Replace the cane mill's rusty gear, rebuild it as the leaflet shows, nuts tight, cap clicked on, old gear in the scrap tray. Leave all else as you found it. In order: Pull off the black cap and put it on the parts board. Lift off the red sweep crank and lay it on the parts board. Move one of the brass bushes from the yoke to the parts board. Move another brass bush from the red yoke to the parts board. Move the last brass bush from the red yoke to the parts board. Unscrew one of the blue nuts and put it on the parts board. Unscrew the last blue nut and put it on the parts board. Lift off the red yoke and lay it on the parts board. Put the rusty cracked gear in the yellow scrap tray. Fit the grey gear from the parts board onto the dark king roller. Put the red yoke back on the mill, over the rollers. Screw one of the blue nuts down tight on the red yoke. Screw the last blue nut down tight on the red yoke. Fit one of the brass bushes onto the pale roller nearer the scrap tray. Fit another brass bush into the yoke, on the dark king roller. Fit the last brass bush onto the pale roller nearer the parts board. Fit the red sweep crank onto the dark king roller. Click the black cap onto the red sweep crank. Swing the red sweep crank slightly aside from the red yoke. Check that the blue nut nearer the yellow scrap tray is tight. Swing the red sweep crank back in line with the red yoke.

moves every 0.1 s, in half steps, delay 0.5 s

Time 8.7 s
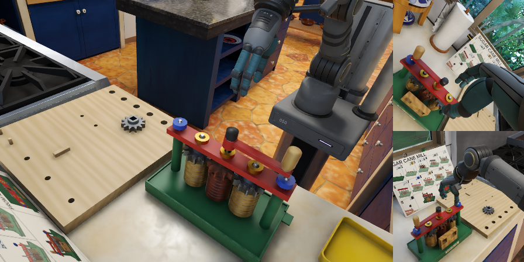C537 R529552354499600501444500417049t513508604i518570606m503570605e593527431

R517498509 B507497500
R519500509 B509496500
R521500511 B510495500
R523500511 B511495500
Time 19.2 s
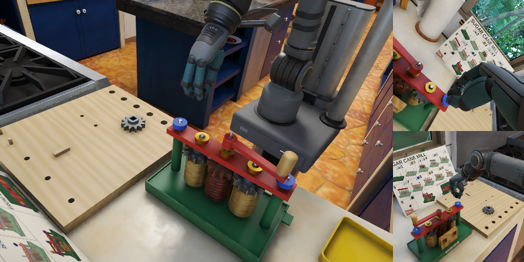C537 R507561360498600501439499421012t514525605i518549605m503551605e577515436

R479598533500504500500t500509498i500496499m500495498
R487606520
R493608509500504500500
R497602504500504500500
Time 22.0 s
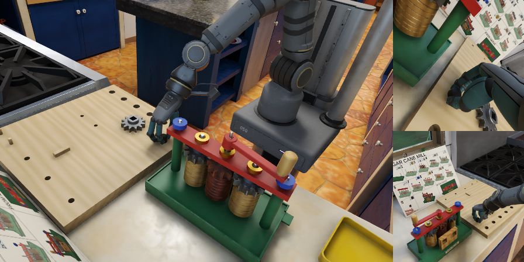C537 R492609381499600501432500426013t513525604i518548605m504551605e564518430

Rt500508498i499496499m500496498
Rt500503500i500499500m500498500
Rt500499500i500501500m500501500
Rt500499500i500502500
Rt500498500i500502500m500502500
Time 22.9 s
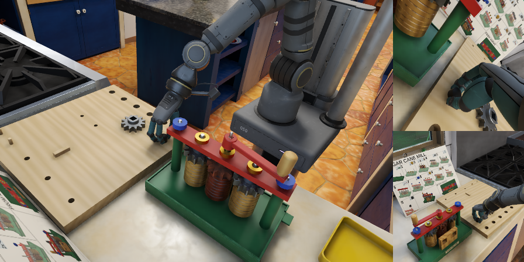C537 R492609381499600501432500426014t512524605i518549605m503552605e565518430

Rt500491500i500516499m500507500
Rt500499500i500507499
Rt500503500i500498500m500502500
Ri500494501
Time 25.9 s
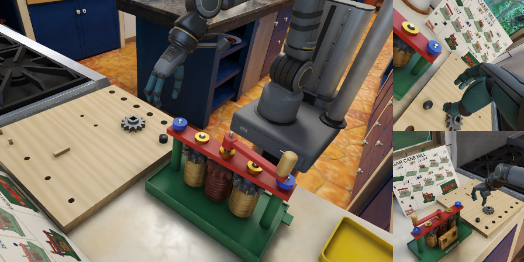C537 R492577381499600501432500426040t513513604i518565605m503566605e575515437

R572486407
R574490408
R576492408
R576494408498502500500
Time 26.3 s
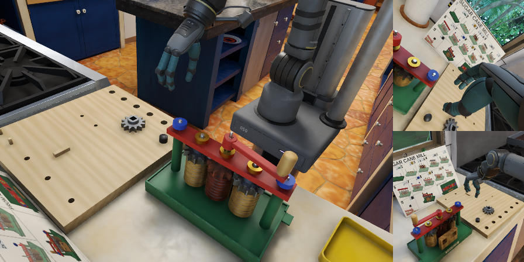C537 R500562371498600501432500427040t513513604i518565605m503566605e578515438

R572500409
R567512417
R552536437500500500500
R534556459
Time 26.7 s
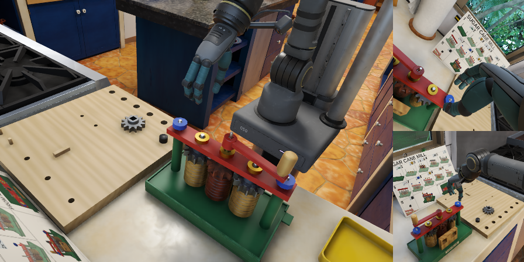C537 R513560355498600501432500427040t513513604i518565605m503566605e578515436

R517564480
R505556493
R498542498
R498528500
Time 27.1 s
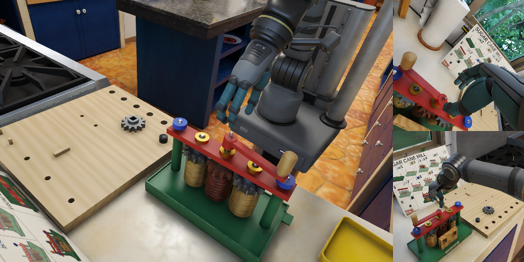C537 R526560339498600501431499428040t513513604i518565605m503566605e577515431

hold
hold
hold
hold
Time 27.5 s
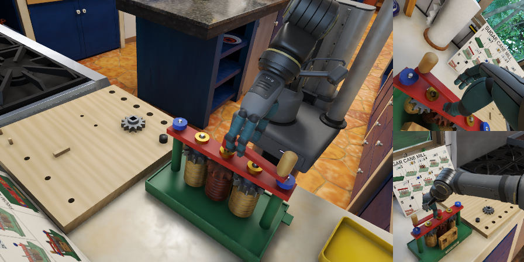C537 R530571335498600501431500428040t513513604i518565605m503566605e576516428

hold
hold
R496498501
hold
hold
R498500500
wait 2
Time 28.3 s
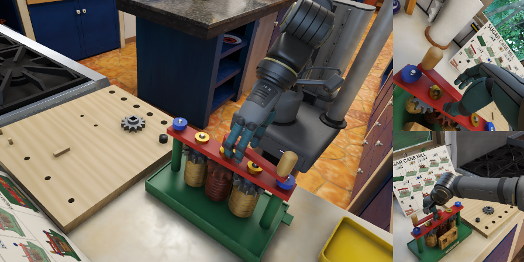C537 R529573335498600501431499428040t513513604i518565605m503566605e575516428

Rt500505500i500495500m500495500
hold
Ri500495500m500495500
Rt500504500i500495500m500495500
Rt500504500i500495500m500495500
Rt500504500i500495500m500495500
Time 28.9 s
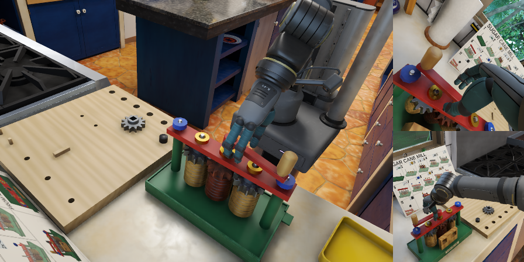C537 R529573335498600501431499428040t513513604i518565605m503565605e575516428

Rt500504500i500495500m500495500
Rt500504500i500495500m500495500
Rt500504500i500495500m500495500
Rt500504500i500494500m500495500
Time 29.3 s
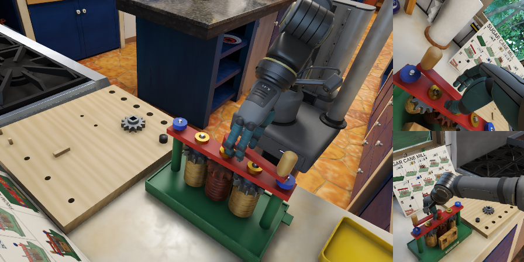C537 R529573335498600501431499428030t513517604i518560605m503560605e575516428

Rt500504500i500494500m500495500
Rt500501500i500499500m500499500
Rt500508498i499496498m500498499
Rt501516495i499492496m500497498
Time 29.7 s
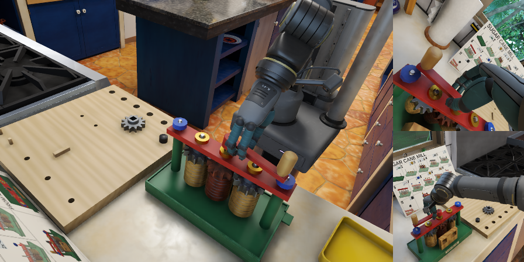C537 R529573335498600501431499428017t513523604i518553605m503553605e575516428

Rt502520493i499488495m500494497
hold
Ri500487495m501493497
hold
hold
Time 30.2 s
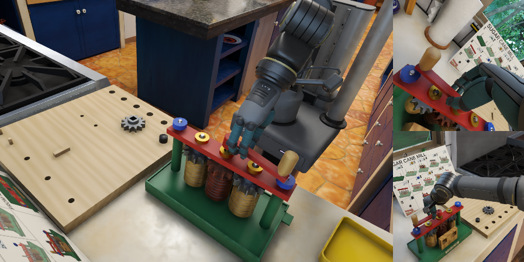C537 R529573335498600501431499428013t513524605i518550606m503550606e575516428

hold
R498498500
R498496500
R498492500
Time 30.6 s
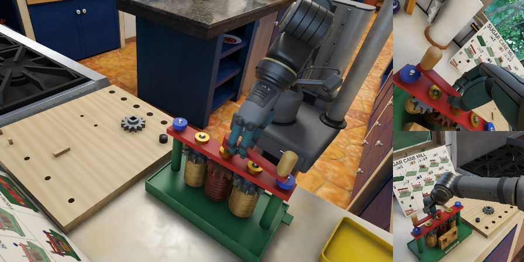C537 R529573335498600501431499428011t513526604i518549605m503550605e575516428

R500490500
R500486500
R500486500
R498484500
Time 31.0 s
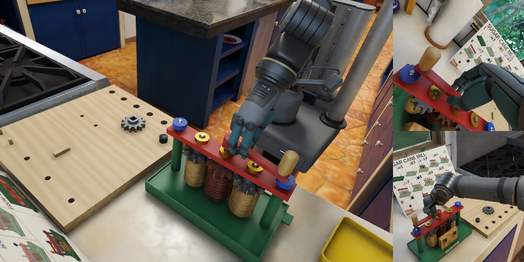C537 R529573335498600501431499428011t513526604i519549605m504550605e575516428

R498484502
R498484502
R498484502
R498486500
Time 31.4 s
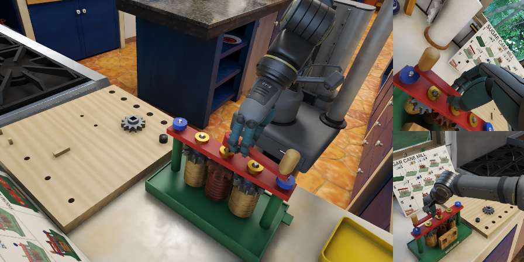C537 R529572335498600501431499428011t513526604i519549605m504550605e575516428

R498486500
R498486500
R498486500
R498486500
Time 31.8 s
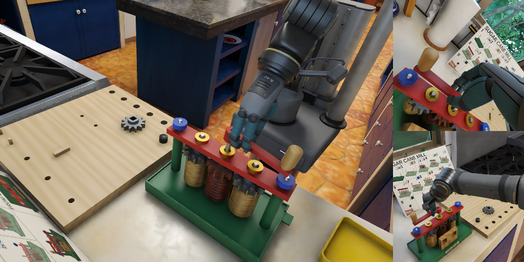C537 R529569335498600501431499428011t513526604i519549605m504550605e575516428

R498486500
R500486502
R500488502t503519493
R500490502
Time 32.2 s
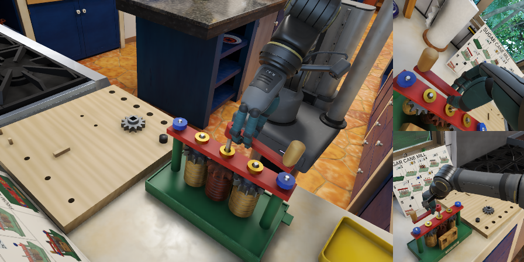C537 R529567335498600501431499428011t513526604i519549605m504550605e576516428

hold
hold
hold
R498496500
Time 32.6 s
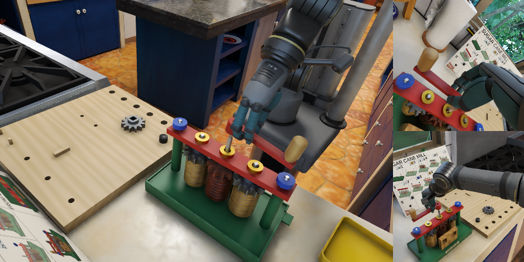C537 R529564335498600501431499428011t513526604i519549605m504550605e576516428

R498490500
R498482502
R498474502
R493464507
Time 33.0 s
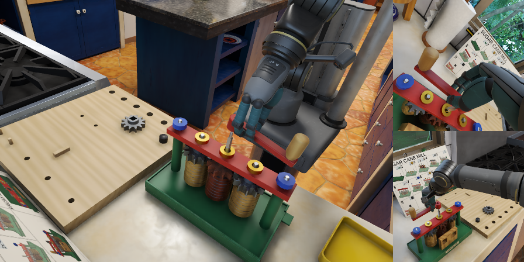C537 R529563335498600501431499428011t514526604i519549605m504550605e576516428

R486460514
R473468530
R461482545
R449494559
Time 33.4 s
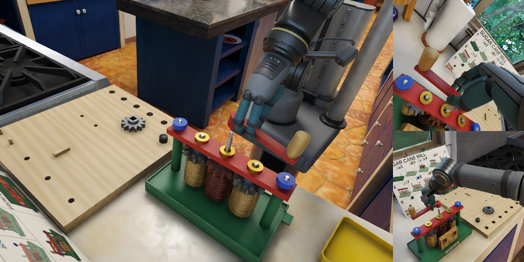C537 R529561335498600501431499428011t514526604i519549605m504550605e576516428

R440500566500502500500
R432504575500506500500
R430506579500510500500
R427506582500514500500
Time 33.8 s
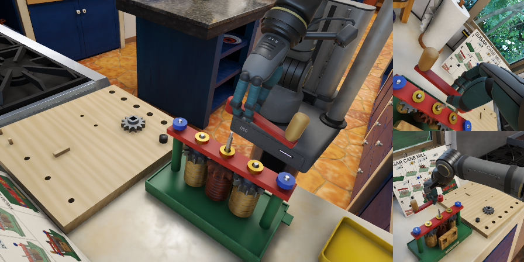C537 R526556338498600501431499428011t514526604i519549605m504550605e576516429

R425506584500514500500
R423508584500516498500
R423512582500516498500
R422514580502516500500
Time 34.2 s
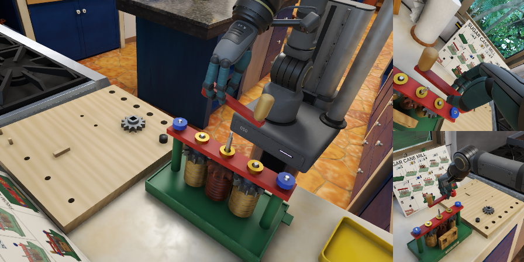C537 R516556350498600501430499429011t514526604i519549605m504550605e577515434

R422516578502514500500
R420518575500514500500
R419520573500514500500
R417524573500516500500
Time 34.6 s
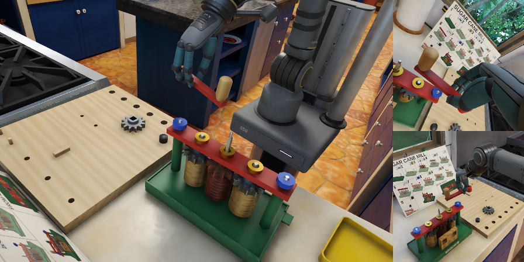C537 R503557365499600500424499435011t514526604i519549605m504550605e578515437

R417526571500516500500
R415526569500516500500
R416528567500514502500
R414528564502514502500
